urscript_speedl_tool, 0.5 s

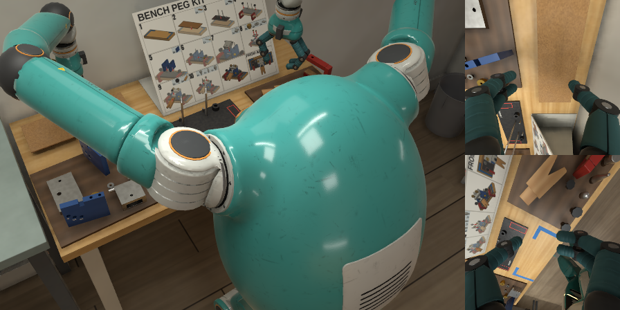R 151 735 970, 0 100 0, 89 0 -46, 51, tips 0 -41 141, 12 27 131, -12 28 131. L -382 801 887, -1 100 0, -47 0 88, 84, tips 0 51 146, 12 -49 147, -12 -50 147. Base. Camera 934, 2 75 66, 100 -3 0

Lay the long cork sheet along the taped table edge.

speedl(in_tool([0.001, 0.005, -0.003, 0.00, 0.00, -0.02]), a=5) # right
rq_move(193) # right
set_thumb([0.000, 0.027, -0.013]) # right
set_index([0.000, -0.002, 0.000]) # right
set_middle([0.000, -0.002, 0.000]) # right
speedl(in_tool([0.022, 0.009, 0.043, 0.00, 0.00, -0.06]), a=5) # left
rq_move(0) # left
set_thumb([0.000, 0.027, -0.001]) # left
set_index([0.000, -0.026, 0.000]) # left
set_middle([0.000, -0.025, 0.001]) # left
set_base([0.000, 0.000, 0.000])
